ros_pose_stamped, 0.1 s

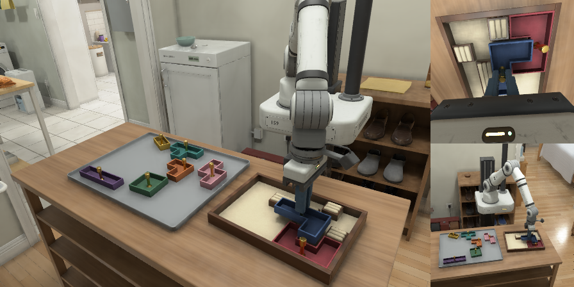R 578 221 932, 0 0 -100, 100 -8 0, 12. Base. Camera 1131 409 1378, -71 -54 -45, -58 81 -6
pose: {position: {x: 0.5781, y: 0.2211, z: 0.9316}, orientation: {x: 0.736, y: 0.677, z: 0.001, w: 0.002}}
gripper: {position: 0.0125}
base: {forward: 0.0000, left: 0.0000, turn_left: 0.000}

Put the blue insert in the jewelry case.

pose: {position: {x: 0.5778, y: 0.2220, z: 0.9307}, orientation: {x: 0.736, y: 0.677, z: 0.001, w: 0.002}}
gripper: {position: 0.0065}
